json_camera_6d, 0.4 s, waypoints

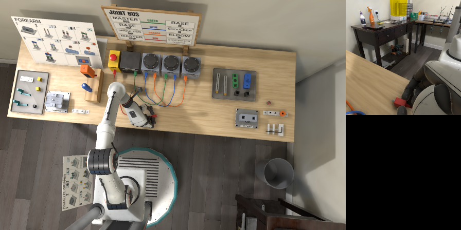R -112 8 1418, 53 1 85, 19 97 -13, 4, tips 24 47 154, 25 82 157, 9 62 105, -14 57 94, -31 55 85. Base. Camera 2205, 0 -14 -99
{"arm": {"position": [-0.112, 0.008, 1.418], "rotation": [0.830, -0.230, -0.509, 0.189, 0.973, -0.132], "gripper": 0.004, "thumb": [0.024, 0.047, 0.154], "index": [0.025, 0.082, 0.157], "middle": [0.009, 0.062, 0.105], "ring": [-0.014, 0.057, 0.094], "little": [-0.031, 0.055, 0.085]}, "base": [0.000, 0.000, 0.000]}

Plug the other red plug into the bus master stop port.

{"arm": {"position": [-0.112, 0.008, 1.418], "rotation": [0.830, -0.228, -0.509, 0.187, 0.974, -0.131], "gripper": 0.000, "thumb": [0.027, 0.064, 0.146], "index": [0.029, 0.066, 0.147], "middle": [0.009, 0.061, 0.101], "ring": [-0.014, 0.057, 0.090], "little": [-0.030, 0.056, 0.081]}, "base": [0.000, 0.000, 0.000]}
